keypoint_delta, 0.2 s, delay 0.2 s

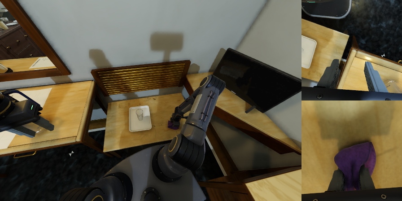R 214 877 399, 0 100 1, 1 1 -100, 21. L -382 339 133, 0 100 0, -91 -1 -42, 46. Base. Head -25 52. Camera 1361, 0 79 61, 100 0 0

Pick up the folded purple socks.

R497452500500500496500500505 L500500500 B500500500
